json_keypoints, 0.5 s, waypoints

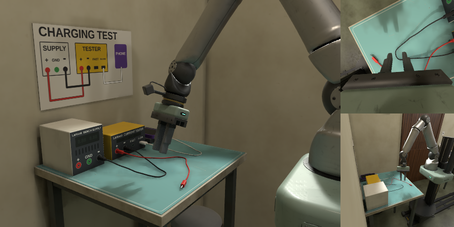R 477 93 84, 11 34 -94, 94 -33 -1, 25. Base. Camera 3 710 341, 57 -80 -20, -82 -58 0
{"arm": {"points": [464.1, 52.7, 196.0, 455.6, 100.4, 83.9, 497.9, 85.7, 83.4]}, "base": [0.0, 0.0, 0.000]}

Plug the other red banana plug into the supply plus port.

{"arm": {"points": [411.2, 50.0, 169.0, 377.5, 93.7, 60.1, 421.1, 103.9, 59.9]}}
